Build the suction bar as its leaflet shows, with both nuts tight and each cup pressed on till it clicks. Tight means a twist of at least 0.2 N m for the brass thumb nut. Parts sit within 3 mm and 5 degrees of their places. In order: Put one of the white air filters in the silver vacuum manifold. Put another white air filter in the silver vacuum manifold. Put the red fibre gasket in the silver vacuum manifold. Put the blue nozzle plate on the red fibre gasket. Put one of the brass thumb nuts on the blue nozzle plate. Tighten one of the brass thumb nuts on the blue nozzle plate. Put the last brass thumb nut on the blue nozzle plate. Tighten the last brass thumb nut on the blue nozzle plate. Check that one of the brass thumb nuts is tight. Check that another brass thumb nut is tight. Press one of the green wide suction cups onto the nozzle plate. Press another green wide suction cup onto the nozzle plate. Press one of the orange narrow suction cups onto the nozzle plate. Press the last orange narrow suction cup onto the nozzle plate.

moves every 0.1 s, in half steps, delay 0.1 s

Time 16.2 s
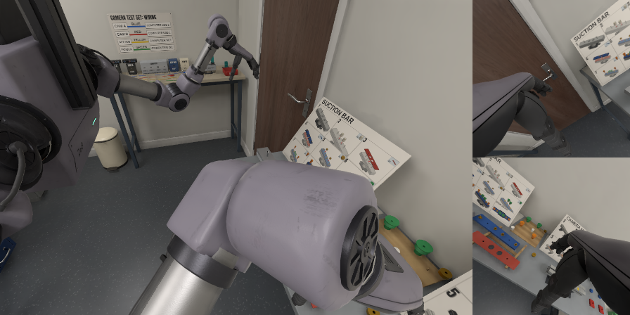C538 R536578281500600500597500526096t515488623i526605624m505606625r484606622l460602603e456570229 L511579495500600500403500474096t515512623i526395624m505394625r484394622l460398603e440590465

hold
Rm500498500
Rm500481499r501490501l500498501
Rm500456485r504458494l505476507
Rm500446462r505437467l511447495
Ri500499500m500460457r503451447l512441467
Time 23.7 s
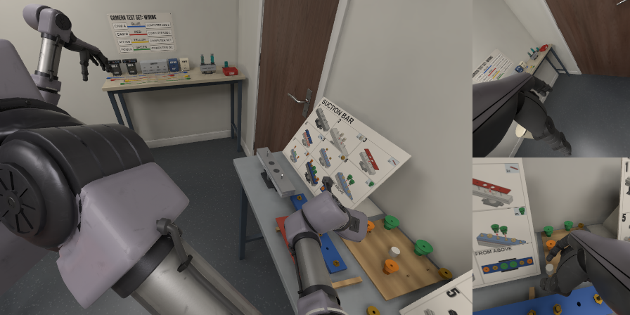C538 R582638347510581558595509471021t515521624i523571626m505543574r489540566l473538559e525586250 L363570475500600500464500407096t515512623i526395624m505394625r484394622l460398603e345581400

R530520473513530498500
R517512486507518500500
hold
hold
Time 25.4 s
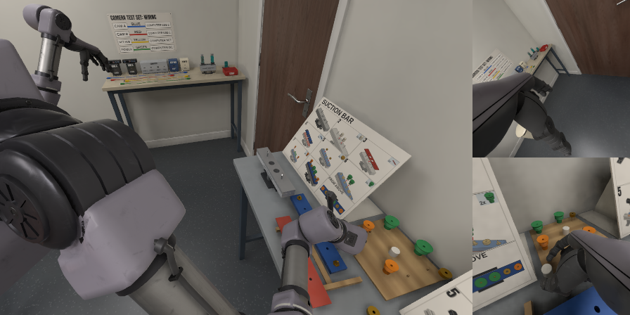C538 R586649349520577561590510458018t515524624i523570626m505543574r489540566l473538559e514602259 L363570475500600500464500407096t515512623i526395624m505394625r484394622l460398603e346581400

Rt500510500i499490500
Rt500501500i500498500
Rt501505498i500494498m500500499r500500499l500500499
Rt501511497i499489496m500500497r500500497l500500497
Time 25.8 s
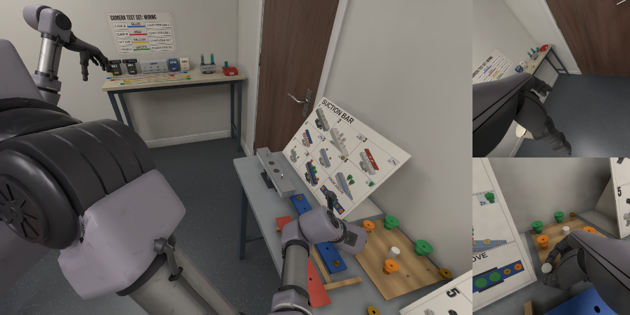C538 R586649349520577561590510458009t515530624i522563625m505543574r489540566l473538559e514601259 L363570475500600500464500407096t515512623i526395624m505394625r484394622l460398603e346581400

Rt501514496i499487496
Ri499488496m500500497r500500497l500500498
Rt503513496i499487496m500500497r500500497l500500498
Rm500500497l500500498
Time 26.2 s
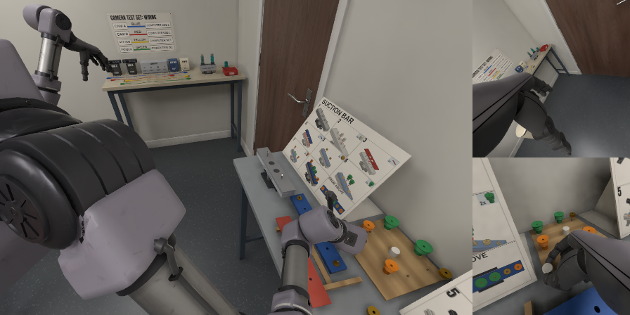C538 R586649349520577561590510458006t514531624i522562625m505544570r489541562l473538556e514601259 L363570475500600500464500407096t515512623i526395624m505394625r484394622l460398603e346581400

Rm500500497r500500497l500500498
Rm500500497l500501498
R500498500m500500497r500501497l500501498
R500488500
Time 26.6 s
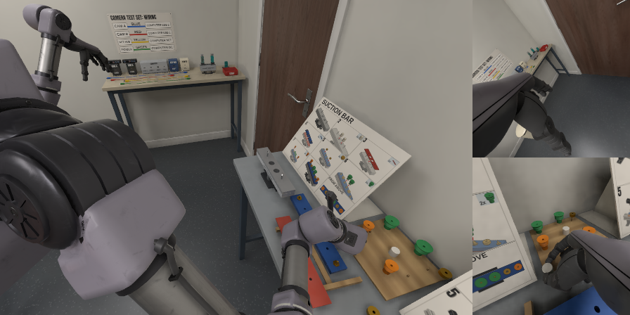C538 R586649349520577561590510458006t514532624i522562625m505544566r488541559l473539553e514601259 L363570475500600500464500407096t515512623i526395624m505394625r484394622l460398603e346581400

R499476498500498500500m500500497r500501498l500501498
R490466499500486500500
R475460502499474498500
R456458510498468497500m500501499r500501499l500501499
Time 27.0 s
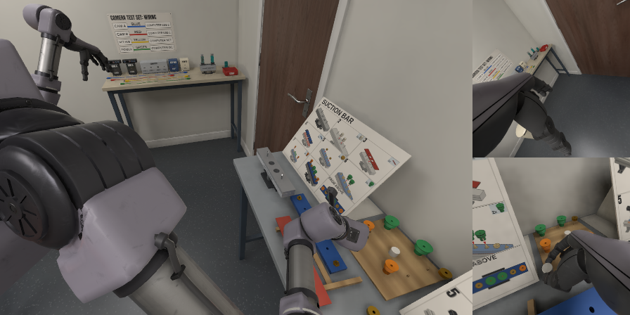C538 R584642349514577563594509467006t514532624i522562625m505544563r488542557l472540551e520594253 L363570475500600500464500407096t515512623i526395624m505394625r484394622l460398603e346581400

R440456521499464496500
R433456540499464496500
R439460556499466496500
R448462573501466494500
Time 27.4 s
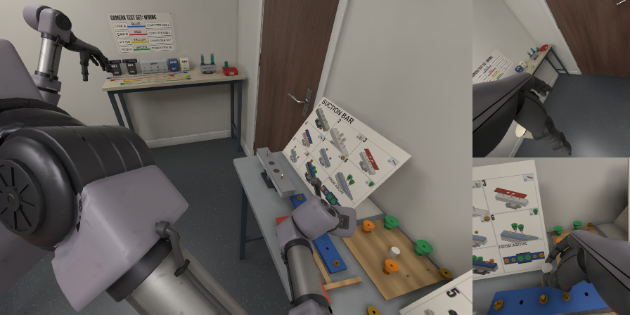C538 R569632357501577564600505493007t514532624i522562625m505545563r488543556l472540551e523588249 L363570475500600500464500407096t515512623i526395624m505394625r484394622l460398603e346581400

R459466583502466496500
R468472589502466499500
R474476594500466500500
R475480596498466501500
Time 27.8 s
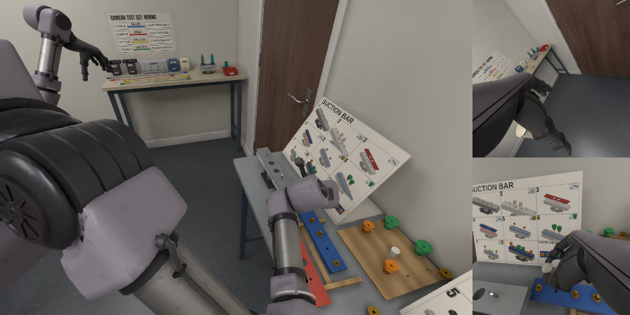C538 R561626376486577563598504518007t514532624i522562625m505545563r488543556l472540551e517601264 L363570475500600500464500407096t515512623i526395624m505394625r484394622l460398603e346581400

R475484599499466503500
R472490595499466503500
R470494592498466504500
R467500587498466504500
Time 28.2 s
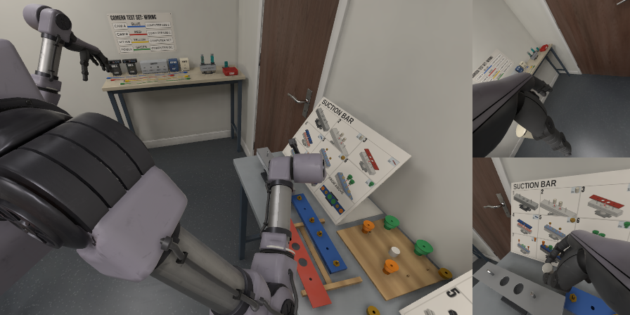C538 R554624397468576556590507543007t514532624i522562625m505545563r488543556l472540551e512609288 L363570475500600500464500407096t515512623i526395624m505394625r484394622l460398603e346581400

R462506581498466504500
R459514571495466503500
R457520562497466502500
R460524548498470501500
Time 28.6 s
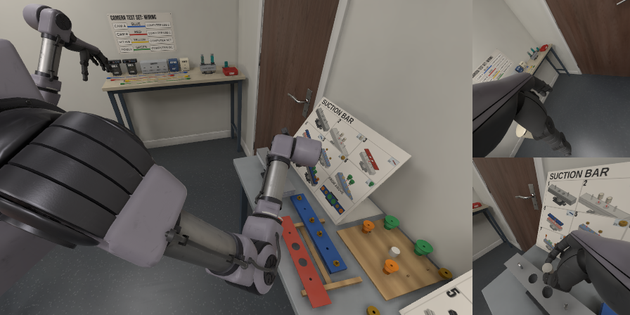C538 R545626412453577544576510564007t514532624i522562625m505545563r488543556l472540551e507609307 L363570475500600500465500407096t515512623i526395624m505394625r484394622l460398603e346581400

R469526533498476501500
R483516514500486500500
R495504503
hold
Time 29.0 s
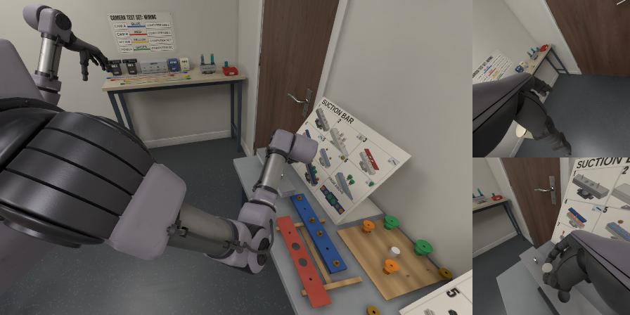C538 R540630417448577537567511573007t514532624i522562625m505545563r488543556l472540551e506609312 L363570475500600500464500407096t515512623i526395624m505394625r484394622l460398603e346581400

hold
R500502500
R498504501t504512497i499486495
R497508499
R496508501
